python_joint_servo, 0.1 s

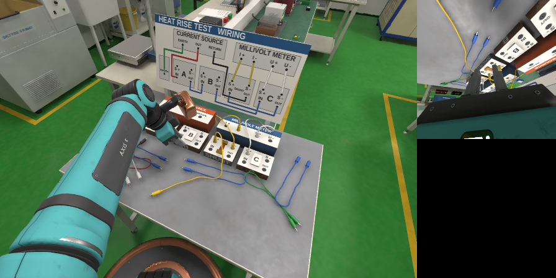R joints -15 -22 121 -26 73 77, 477 14 961, 25 -37 -89, 82 57 0, 26. Camera 67 -167 1484, 64 13 -76, 21 -98 2
arm.servo_j([-0.264, -0.376, 2.118, -0.460, 1.268, 1.340])
arm.gripper.move(0.026)

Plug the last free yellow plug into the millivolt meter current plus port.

arm.servo_j([-0.148, -0.409, 2.121, -0.109, 1.372, 1.107])
